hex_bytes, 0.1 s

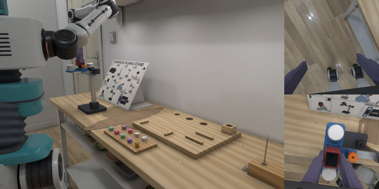R -375 80 1248, 2 100 1, 59 0 -81, 37. L -743 113 1161, 0 100 0, 96 0 28, 128. Base. Camera 359, 0 23 97, 100 1 0

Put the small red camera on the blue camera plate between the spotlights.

803806839800800800FE0800800800800800800000800800800
